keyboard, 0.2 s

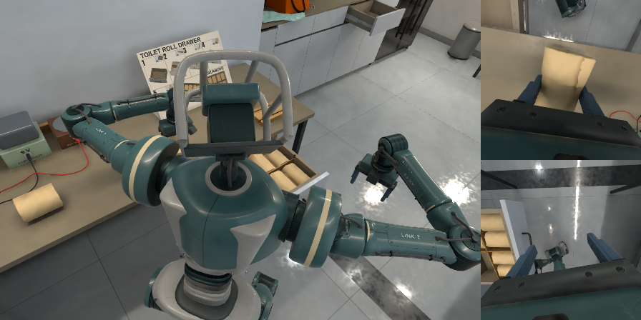R 479 785 646, 6 100 6, 76 0 -65, 98. L -188 828 841, -11 99 -7, -83 -13 -55, 67. Base. Camera 1727, 5 72 69, 100 -7 0

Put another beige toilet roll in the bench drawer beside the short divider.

L> d40 f1 s1 k1 j1 x1
